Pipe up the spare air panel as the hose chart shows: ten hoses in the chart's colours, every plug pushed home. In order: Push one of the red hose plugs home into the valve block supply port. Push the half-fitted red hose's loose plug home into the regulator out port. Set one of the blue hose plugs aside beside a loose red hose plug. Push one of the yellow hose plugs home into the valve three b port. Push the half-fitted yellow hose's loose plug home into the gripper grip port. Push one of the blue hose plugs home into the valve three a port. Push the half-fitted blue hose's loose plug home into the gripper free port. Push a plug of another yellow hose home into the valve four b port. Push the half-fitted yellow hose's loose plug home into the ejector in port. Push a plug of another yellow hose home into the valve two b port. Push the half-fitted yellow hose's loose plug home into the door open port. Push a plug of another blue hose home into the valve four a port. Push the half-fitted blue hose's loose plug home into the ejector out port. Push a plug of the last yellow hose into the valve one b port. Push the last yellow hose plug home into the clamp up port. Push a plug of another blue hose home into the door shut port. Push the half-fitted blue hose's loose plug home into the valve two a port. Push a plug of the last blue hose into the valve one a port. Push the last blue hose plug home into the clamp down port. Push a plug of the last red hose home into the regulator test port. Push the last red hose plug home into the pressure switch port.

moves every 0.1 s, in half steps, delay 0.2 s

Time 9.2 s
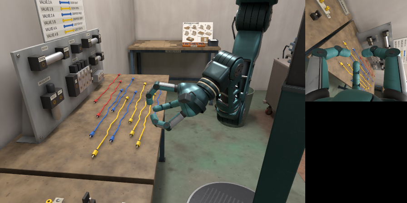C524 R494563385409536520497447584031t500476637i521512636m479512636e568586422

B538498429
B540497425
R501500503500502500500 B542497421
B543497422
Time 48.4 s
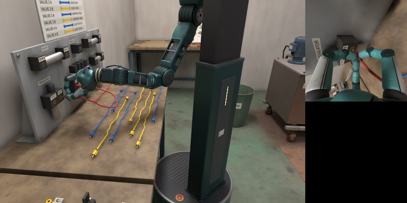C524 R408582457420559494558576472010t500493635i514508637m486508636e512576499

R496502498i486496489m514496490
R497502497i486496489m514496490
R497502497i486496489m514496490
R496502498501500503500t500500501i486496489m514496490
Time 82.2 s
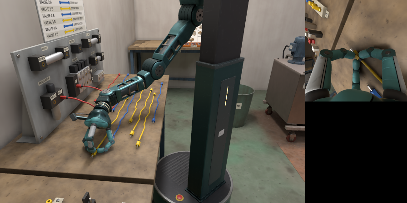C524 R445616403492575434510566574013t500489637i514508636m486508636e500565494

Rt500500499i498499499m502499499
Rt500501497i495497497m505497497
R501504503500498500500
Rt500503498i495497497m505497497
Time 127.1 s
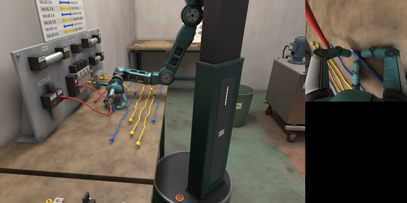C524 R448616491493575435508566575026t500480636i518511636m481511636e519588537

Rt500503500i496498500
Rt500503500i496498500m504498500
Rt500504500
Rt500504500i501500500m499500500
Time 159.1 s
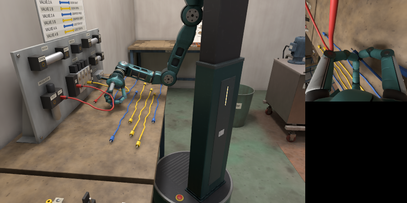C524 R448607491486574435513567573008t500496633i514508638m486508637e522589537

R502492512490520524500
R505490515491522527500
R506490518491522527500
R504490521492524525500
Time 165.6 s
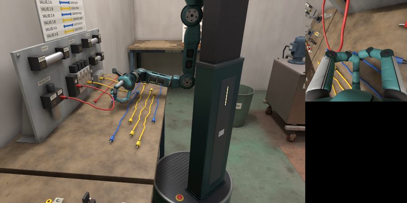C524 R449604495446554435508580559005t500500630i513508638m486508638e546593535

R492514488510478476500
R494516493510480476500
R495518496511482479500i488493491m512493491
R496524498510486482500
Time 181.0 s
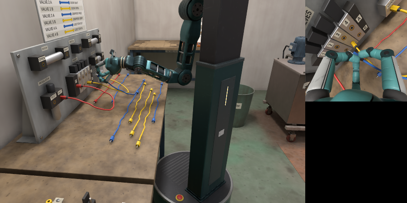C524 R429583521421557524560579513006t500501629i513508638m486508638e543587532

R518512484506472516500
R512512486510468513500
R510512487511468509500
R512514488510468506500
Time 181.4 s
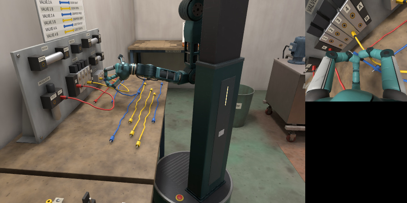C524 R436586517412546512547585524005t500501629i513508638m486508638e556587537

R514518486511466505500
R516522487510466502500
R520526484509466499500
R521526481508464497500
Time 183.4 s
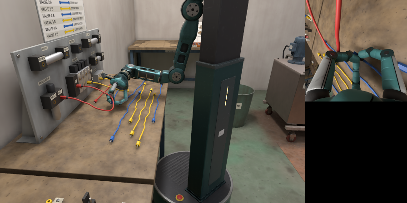C524 R447608491472570434515571569005t500501629i513508638m486508638e532585536

R500528500t500498504
R502522501501498498500
R502512501
hold
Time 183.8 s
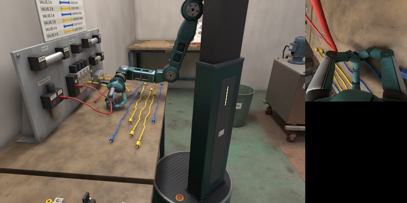C524 R447614491485574434517567572005t500501630i513508638m486508638e525583536

hold
Rt500497503i492495493m508495493
Rt500489505i498499496m502499496
Rt500480507i505503498m495503498
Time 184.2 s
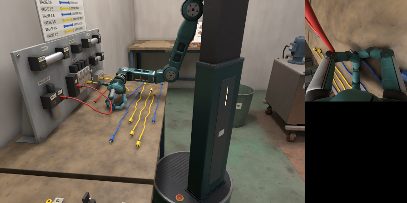C524 R448615491485574435516567572005t500500630i514508638m486508638e525583536

Rt500479507i507504499m493504499
R500500500t500482502i508505500m492504500
Rt500488500i505503500m496502500
Rt500492499i502501500
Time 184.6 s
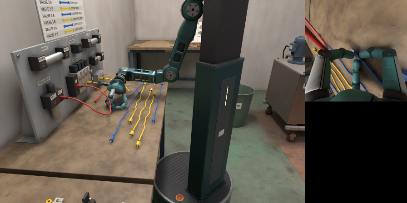C524 R448616491485574435516567572021t500483637i517510636m483510636e525583536

hold
hold
Rt500501500
Rt500502500
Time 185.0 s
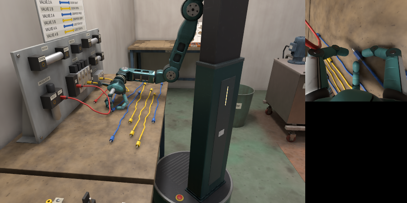C524 R448616491485574435516567572036t500470636i521512636m479512636e525583536

Rt500503500
Rt500503500
hold
Rt500502500
hold
Rt500501500
Rt500501500
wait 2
R500496500
R500492500
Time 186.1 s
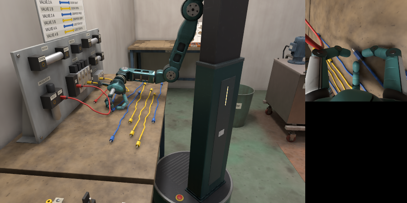C524 R448616491485574435516567572032t500476636i521512636m479512636e525583536

R500486500
R498480499
R497478501
R499478502
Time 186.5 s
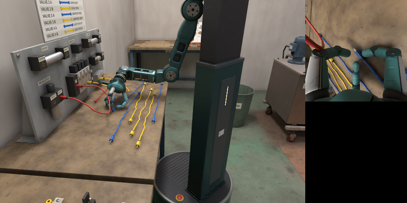C524 R448613491485574435516567572032t500476636i521512636m479512636e525583536

R500478500t500499500
R500476500
R498476499
R497476501t500499501
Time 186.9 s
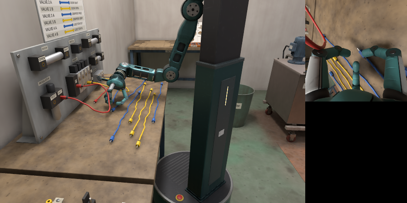C524 R448608491485574435516567572032t500476636i521512636m479512636e525583536

R500478500
R500480500
R500484500
R500486500
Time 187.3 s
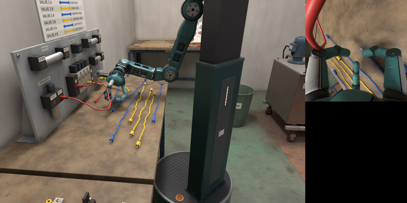C524 R448603491485574435516567573033t500475637i521512636m479512636e524583536

R500490500t500501500
hold
Rt500501499
hold
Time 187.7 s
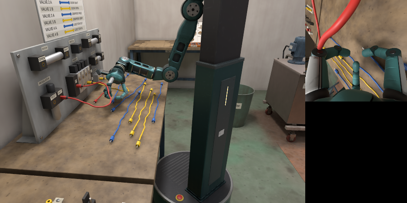C524 R448601490485574435516567573033t500475637i521512636m479512636e524583536

hold
R499498502
R499494502e498494499
R498484499e500482500
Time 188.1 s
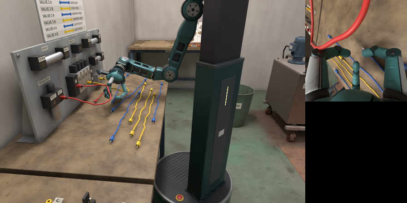C524 R448601490485574435516567572032t500476636i521512636m479512636e524583536

R498472499e500470500
R500460500e500462500
R500450500e498458499
R500448500e497458501
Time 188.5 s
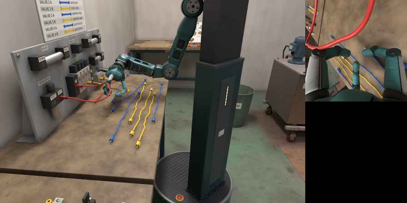C524 R448596490485574435516567572032t500476636i521512636m479512636e524579536

R500456500t500499500e498460499
R500460500e500460500
R500460500e500458500
R500458500e500458500
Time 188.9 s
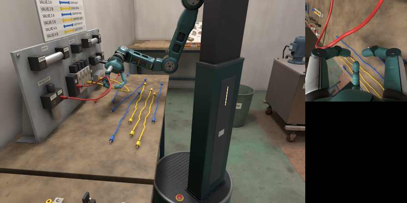C524 R448585491485574435516567572032t500476636i521512636m479512636e523570537

R500458500e500458500
R500460500e500458500
R500460500t500501500e500458500
R502460501e500458500
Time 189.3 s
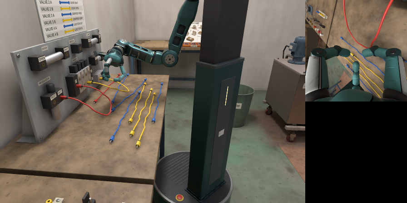C524 R448576491485574435516567572033t500475636i521512636m479512636e523561537

R502458501e500458500
R500458500e500458500
R500460500e500458500
R500466500e502458501
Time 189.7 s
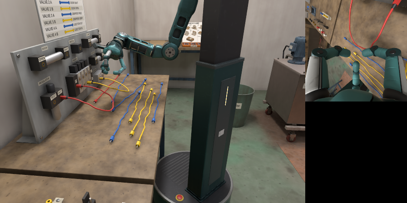C524 R448567491485574435516567572032t500476636i521512636m479512636e523552537

R500476500e503466499
Re500482500
hold
hold
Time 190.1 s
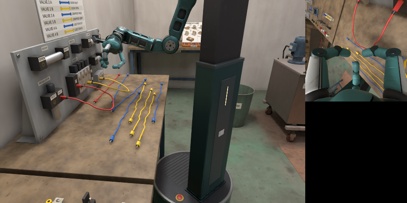C524 R448561491485574435516567572032t500476636i521512636m479512636e524543537

hold
hold
R499502502503496503500
R500508504507492509500
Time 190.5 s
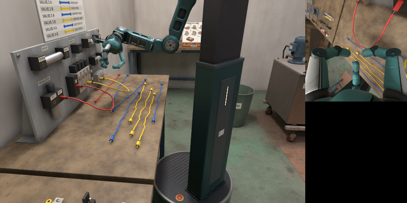C524 R448561491485574435516567572032t500476636i521512636m479512636e524543537

R500520504511488515500
R500530504514482519500
R500534506515480521500
R500534506516478524500
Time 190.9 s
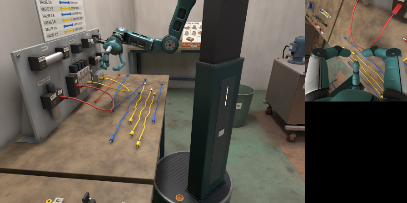C524 R448564491483577438505563577032t500476636i521512636m479512636e523543537

R500534504513476525500
R500532504513474525500
R501528503512474524500
R501528503512474524500
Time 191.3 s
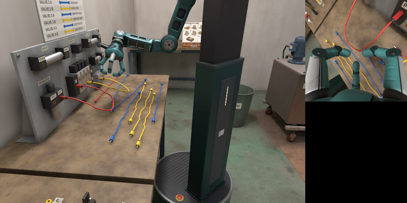C524 R447572493479580443481554582032t500476636i521512636m479512636e522542536

R501526503510474524500
R503526503510474524500
R504524502508472523500
R504524502508472523500
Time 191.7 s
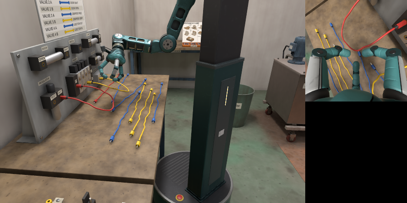C524 R447578493475580445455541579032t500476636i521512636m479512636e520542536

R504524502509474521500
R504524502509474521500
R503524503508474523500
R502524505510474524500
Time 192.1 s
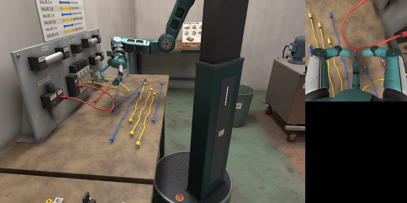C524 R448583494473578444434527570032t500476636i521512636m479512636e518541536

R501524507510474522500
R501524507509474521500
R502522505509474521500
R502520505509474521500
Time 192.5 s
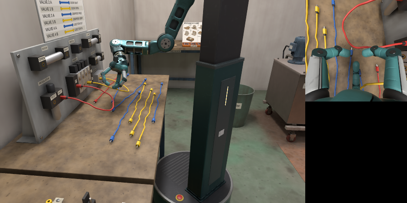C524 R449589495471577444418510556032t500476636i521512636m479512636e517541536

R501520507509474521500
R501520509509474521500
R501518509509476521500
R501518509511476520500
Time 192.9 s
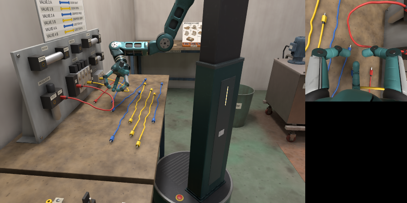C524 R449593496470576442408493538032t500476636i521512636m479512636e516540535

R500522506511476520500
R498524506509476519500
R498528504509476515500
R500530500508480512500
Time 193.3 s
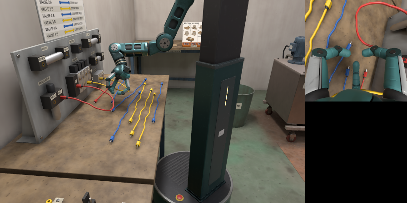C524 R449598498469575441405476520032t500476636i521512636m479512636e515540535

R500532496505486509500
R499530493502492505500
R499522493501496503500
R500514494502498501500
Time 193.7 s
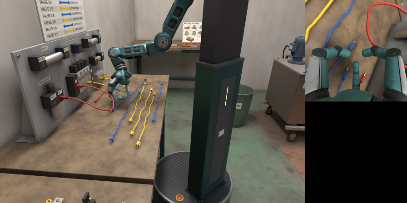C524 R449605498471575440406467506032t500476636i521512636m479512636e513539534

R500508496
hold
hold
hold
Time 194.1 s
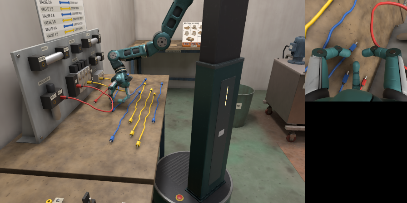C524 R449608496471575441406467504032t500476636i521512636m479512636e512538533

R499504497
R497508492
R497514486500498500500
R496520483500496500500
R495524485
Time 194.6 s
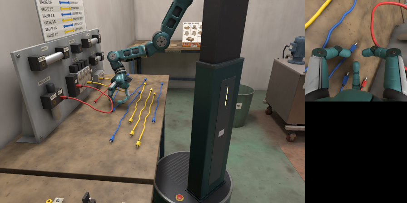C524 R448609495471575440406467504032t500476636i521512636m479512636e511538533

R495524487500498500500
R498522490
R498518495
R499514497
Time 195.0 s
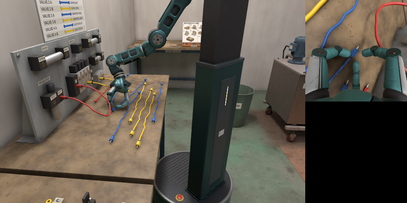C524 R447614492472575440406467502032t500476636i521512636m479512636e506535532

hold
R500506500t500499501
Rm500500501
hold
